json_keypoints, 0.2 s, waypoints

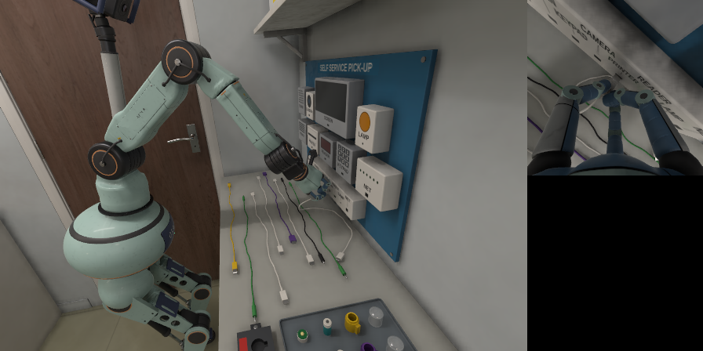R 617 -84 117, 64 30 -71, 28 -95 -15, 7, tips 0 -16 147, -9 -6 129, -7 3 145. Base. Camera 319 -789 539, 12 90 -42, 98 -17 -9
{"arm": {"points": [540.5, -120.2, 201.6, 613.5, -71.5, 118.7, 621.0, -96.9, 114.7], "thumb": [0.0, -15.8, 147.1], "index": [-9.2, -5.7, 128.8], "middle": [-6.8, 3.4, 144.9]}, "base": [0.0, 0.0, 0.000]}

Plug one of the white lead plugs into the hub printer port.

{"arm": {"points": [543.6, -115.6, 206.4, 614.8, -73.2, 118.7, 621.4, -96.1, 116.2], "thumb": [0.0, -13.2, 145.2], "middle": [-5.8, 0.5, 143.7]}, "base": [-0.1, -0.1, 0.000]}
